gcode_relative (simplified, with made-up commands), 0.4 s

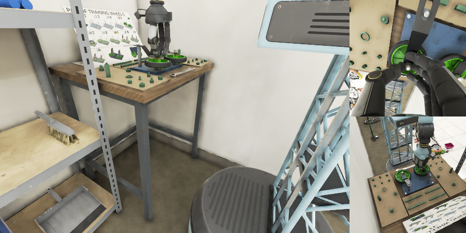R 604 -93 901, 0 0 -100, 16 -99 -1, 13, tips 0 -18 175, 30 4 177, 0 19 178, -30 8 177. Base. Camera 149 585 1012, 40 -78 -49, -88 -48 3

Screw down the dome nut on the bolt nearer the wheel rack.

G91 G1 X0.4 Y0.6 Z0.1 A0.0 B0.0 C-8.7 S0.2
M100 (thumb) 0.0 -1.2 0.1
M100 (middle) 0.0 -1.2 -0.9
